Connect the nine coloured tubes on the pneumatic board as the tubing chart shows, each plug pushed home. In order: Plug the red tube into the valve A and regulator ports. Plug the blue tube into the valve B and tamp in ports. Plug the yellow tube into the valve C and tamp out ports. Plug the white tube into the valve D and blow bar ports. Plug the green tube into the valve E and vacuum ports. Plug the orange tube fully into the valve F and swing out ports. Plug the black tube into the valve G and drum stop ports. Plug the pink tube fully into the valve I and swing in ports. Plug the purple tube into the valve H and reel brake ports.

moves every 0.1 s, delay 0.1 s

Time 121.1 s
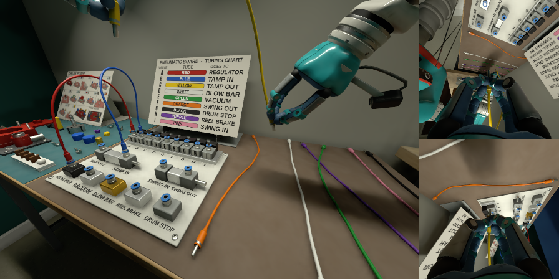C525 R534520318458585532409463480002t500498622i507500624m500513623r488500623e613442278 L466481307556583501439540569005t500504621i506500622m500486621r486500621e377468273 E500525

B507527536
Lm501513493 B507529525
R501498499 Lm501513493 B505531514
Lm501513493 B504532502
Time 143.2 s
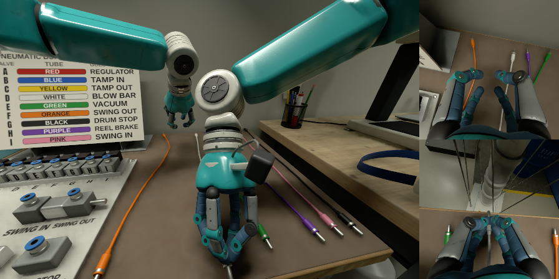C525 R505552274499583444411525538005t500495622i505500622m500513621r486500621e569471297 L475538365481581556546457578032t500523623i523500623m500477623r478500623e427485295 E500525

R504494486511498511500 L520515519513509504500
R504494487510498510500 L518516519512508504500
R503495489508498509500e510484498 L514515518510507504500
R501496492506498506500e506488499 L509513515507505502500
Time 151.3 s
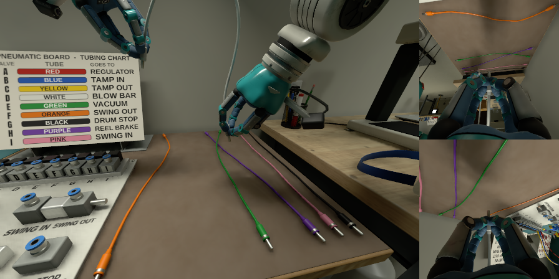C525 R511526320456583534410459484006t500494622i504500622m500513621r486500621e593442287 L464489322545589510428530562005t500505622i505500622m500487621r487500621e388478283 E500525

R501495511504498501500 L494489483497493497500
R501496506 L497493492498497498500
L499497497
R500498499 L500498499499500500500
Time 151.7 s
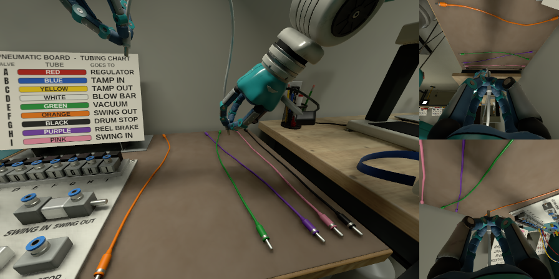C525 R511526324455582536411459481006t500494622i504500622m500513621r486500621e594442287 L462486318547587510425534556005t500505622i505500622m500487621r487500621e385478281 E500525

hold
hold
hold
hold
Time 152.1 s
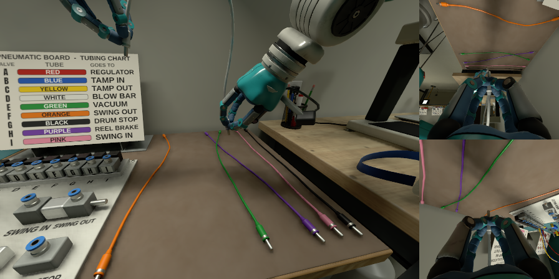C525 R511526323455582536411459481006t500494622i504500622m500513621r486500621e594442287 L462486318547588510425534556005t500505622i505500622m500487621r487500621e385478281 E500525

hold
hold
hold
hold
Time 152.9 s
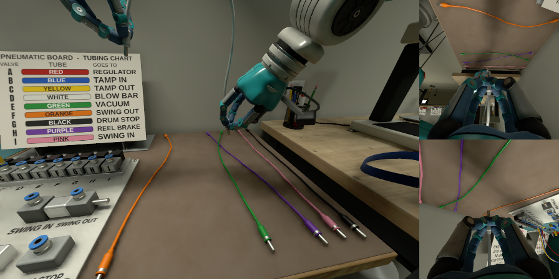C525 R511526323455582536411459481006t500494622i504500622m500513621r486500621e594442287 L462486318547588510425534556005t500505622i505500622m500487621r487500621e385478280 E500525

R498498498 B498502546
L499499499 B498503555
B498505562
B498506570
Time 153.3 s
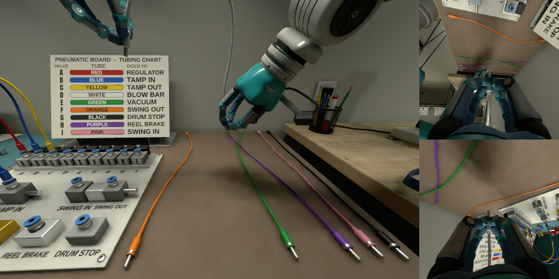C525 R511526323455582536411459481006t500494622i504500622m500513621r486500621e594443287 L462486318547588510425534556005t500505622i505500622m500487621r487500621e385478281 E500525

L499498499 B497509574
R499498500 B497511577
B498514578
B498517576
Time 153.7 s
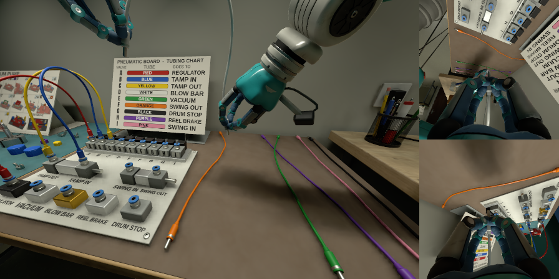C525 R511526324455582536411459481006t500494622i504500622m500513621r486500621e593442288 L462486318547588510425534556005t500505622i505500622m500487621r487500621e385478281 E500525

B498520570
B499522566
L500498499 B500525561
B501527553
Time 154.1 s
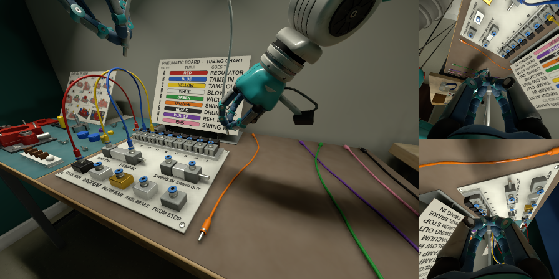C525 R511526324455582536411459481006t500494622i504500622m500513621r486500621e593442288 L462486318547588510425534556005t500505622i505500622m500487621r487500621e385478281 E500525

B502528541
R501499499 B503530527
B504532512
R501498499 L501499499
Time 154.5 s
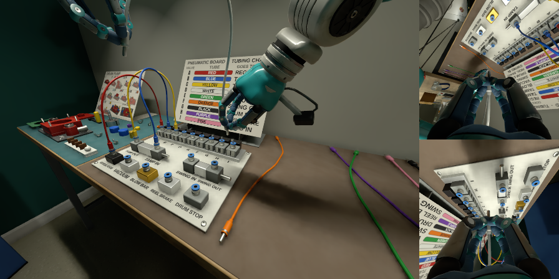C525 R511526323455582536411459481006t500494622i504500622m500513621r486500621e593443287 L462486318547588510425534556005t500505622i505500622m500487621r487500621e385478280 E500525

L501498499
hold
hold
hold
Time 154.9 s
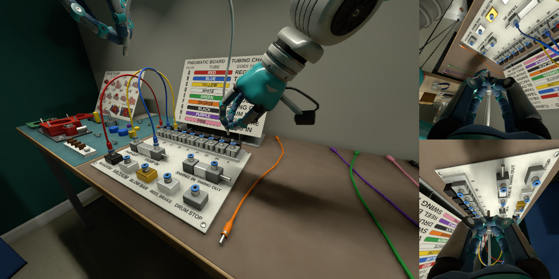C525 R511526323455582536411459481006t500494622i504500622m500513621r486500621e594442287 L462486318547588510425534556005t500505622i505500622m500487621r487500621e385478281 E500525

hold
hold
B500500500
hold
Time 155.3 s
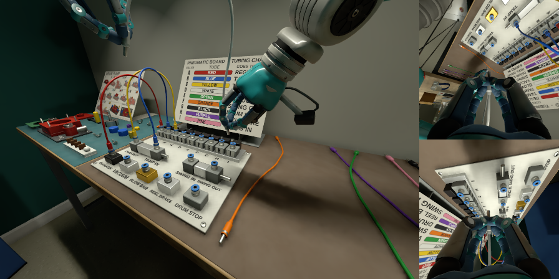C525 R511526324455582536411459481006t500494622i504500622m500513621r486500621e594442287 L462486318547588509425534556005t500505622i505500622m500487621r487500621e385478280 E500525

hold
hold
R501499502 L501500501
R497500505 L500506499500498499500
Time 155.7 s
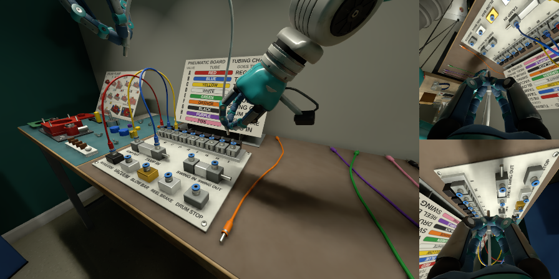C525 R511526324455582536411459481006t500494622i504500622m500513621r486500621e594442287 L462486318547588510425534556005t500505622i505500622m500487621r487500621e385478280 E500525

R491500511501500501500 L498513497501495498500
R483502521 L495524497502491497500
R477504530501500501500 L494534498503487496500
R474506535502500502500 L494540498503485495500
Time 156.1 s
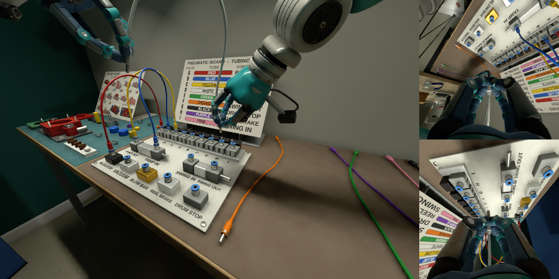C525 R504527333454581537411458480006t500494622i504500622m500513621r486500621e586445290 L460497318549585518419536547005t500505622i505500622m500487621r487500621e380486276 E500525

R473505537502500502500 L494541497503485495500
R473504537502500502500 L495542496503485495500t500489493i482500488m500515492r516500491
R472505537502501502500 L495543497503485494500t500493496i489500493m500508496r509500496
R472506538502501502500 L495543498502486495500t500495497i491500495m500506497r507500497
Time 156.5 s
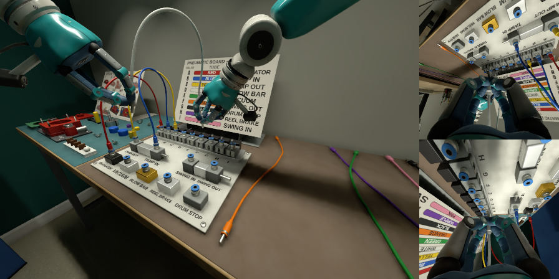C525 R492530349452578539413456480006t500494622i504500622m500513621r486500621e573455295 L458516318550580533414542529006t500506622i505500622m500487621r487500621e373498265 E500525

R472506537502500502500 L497543499502487496500t500494496i490500494m500508496r508500496
R473507532 L500540500502490497500t500492495i487500492m500510495r511500495
R475509525 L501536500501494498500t500490494i485500490m500513493r513500493
R481511516 L501529500501497499500t500489493i483500489m500515492r515500492
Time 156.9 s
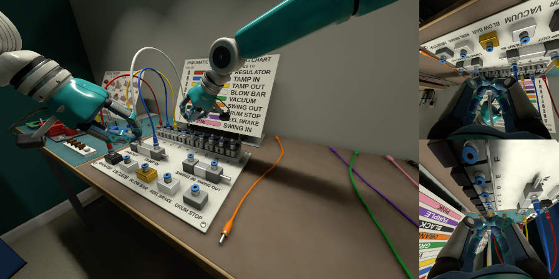C525 R480534363450577539413455479006t500494622i504500622m500513621r486500621e559472296 L458534318548577542412545517007t500506622i505500622m500486622r487500622e373509257 E500525

R489512509 L501523501t500487492i481500487m500517490r517500490
R496509504 L501514500500500500500t500486491i479500485m500519489r518500489
R499505501 L501507499
R500501500 Lr518500489
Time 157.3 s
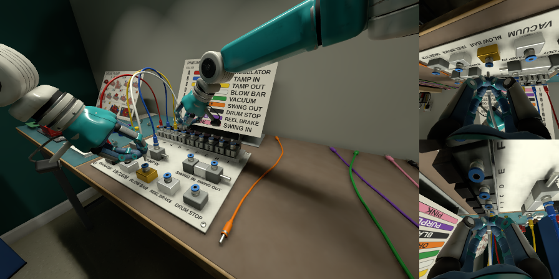C525 R477539366450577540413455479006t500494622i504500622m500513621r486500621e553478295 L458542318548577543413546517006t500506622i504500622m500486622r487500621e373513255 E500525

hold
L500498500
hold
hold
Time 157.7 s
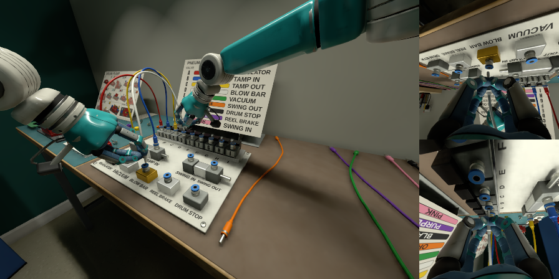C525 R477540366450577540413455479006t500494622i504500622m500513621r486500621e553478295 L458542319548577543413546516006t500506622i504500622m500486622r487500621e373513255 E500525

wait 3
R498499499 L498500499
R498500500 L497502498
R498502499 L497503498
R499502499 L499504499
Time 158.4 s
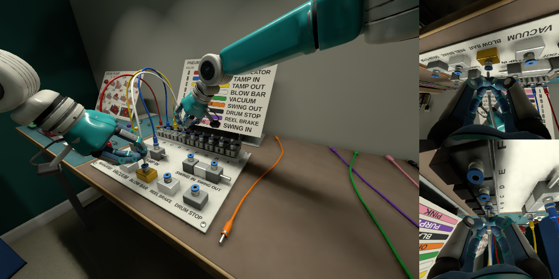C525 R476540366450577540413455479006t500494622i504500622m500513621r486500621e552479295 L457543318548577543413546516006t500506622i504500622m500486622r487500621e373514254 E500525

R500503500 L500504499
R500502500 L501503499
L500501499
R500500499
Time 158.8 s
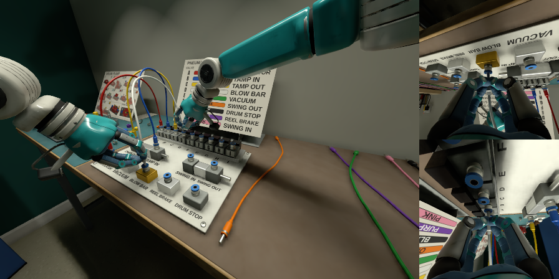C525 R476542366450577540413455479006t500494622i504500622m500513621r486500621e552481295 L457545319548576543413546517006t500506622i504500622m500486622r487500621e373514254 E500525

hold
hold
R500500499500500500500
hold
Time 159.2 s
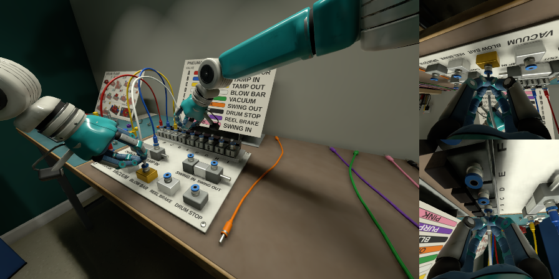C525 R476542366450577540413455479006t500494622i504500622m500513621r486500621e552480295 L457545319548576543413546517006t500506622i504500622m500486622r487500622e373514254 E500525

R501500499 L500500499
R502501498500500500500 L500501498
R503502498 L500502498
R503503498i481500486 L500503498
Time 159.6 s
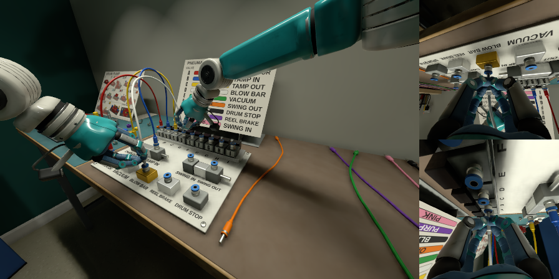C525 R477542366450576540414454479006t500494622i504500621m500513621r486500621e553480295 L457545318548576543413546517006t500506622i504500622m500486622r487500621e373515254 E500525

R502504498e500499500 L500505498
R502505498 L500506498i480500486
hold
hold
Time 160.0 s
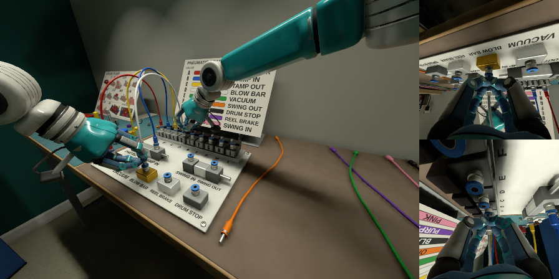C525 R477543366449576541414454478006t500494622i503500621m500513621r486500621e553480295 L457546318548576544413546517006t500506622i504500622m500486621r487500622e373515253 E500525

R501503499
hold
hold
hold
